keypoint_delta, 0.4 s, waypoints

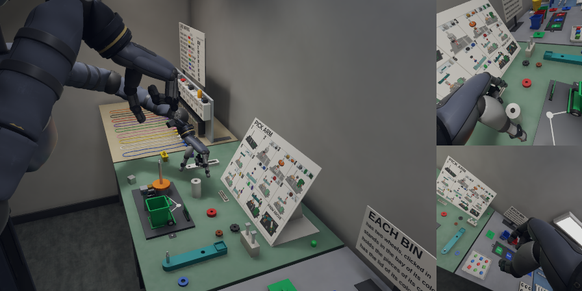R -111 231 561, 0 100 0, 93 0 37, 23, tips 14 21 124, 15 74 125, 6 43 74, -10 40 66, -21 39 59. L -80 674 1068, -14 92 -37, -93 1 37, 68, tips 15 10 124, 15 -103 125, 6 -43 74, -10 -40 66, -21 -39 60. Base. Camera 788, 1 47 88, 100 -1 0

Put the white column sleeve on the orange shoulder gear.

R500501500496499498504499502t500500500i500500500m500500499r500501499l500500500 L504513506495498498505499498t500500500i500501500m500500499r500499499l500500500 B500500500
